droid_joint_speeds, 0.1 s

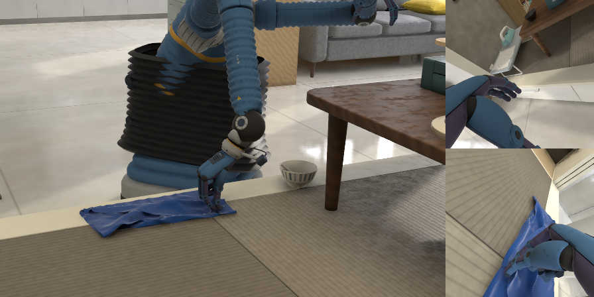R joints -10 133 -41 86 131 -47 117, 445 -963 28, -2 12 -99, -77 -64 -6, 0, tips 16 32 144, 15 47 144, 6 36 76, -9 35 59. L joints 121 21 -58 114 62 -116 76, 704 -28 425, 0 0 -100, -100 0 0, 116, tips 15 27 139, 23 -111 142, 6 -111 142, -10 -112 137. Torso joints 9. Camera 992 -2520 749, -31 90 -32, 94 33 2

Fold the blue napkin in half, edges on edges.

[0.17, 0.11, -0.14, 0.29, -0.31, 0.30, 0.49, 1.00, 0.000, 0.000, 0.000, 0.000, 0.000, 0.000, 0.000, 0.000, 0.000, 0.000, 0.000, 0.000, -0.01, -0.01, -0.01, -0.01, -0.01, 0.01, 0.00, 0.00, 0.000, 0.000, 0.000, 0.000, 0.000, 0.000, 0.000, 0.000, 0.000, 0.000, 0.000, 0.000, 0.004]
